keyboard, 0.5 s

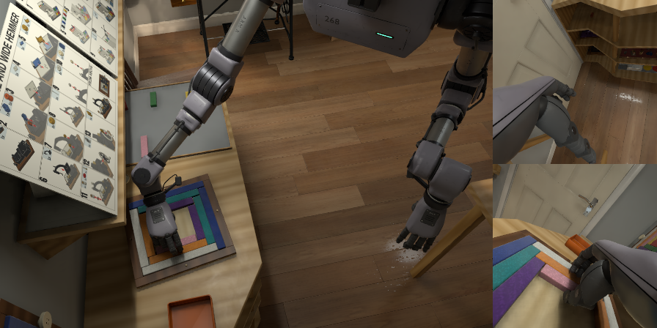R -235 1047 440, 13 95 -28, 33 -31 -89, 35, tips 15 21 125, 23 71 125, 5 70 125, -11 40 66, -27 38 59. L 434 966 458, 18 92 34, 44 -38 81, 96, tips 15 12 123, 26 -105 124, 5 -106 125, -16 -106 122, -40 -102 103. Base. Camera 1881, -2 82 57, 100 3 0

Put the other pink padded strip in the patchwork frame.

R> a2 r13 w7 x3 thumb 0 1 0
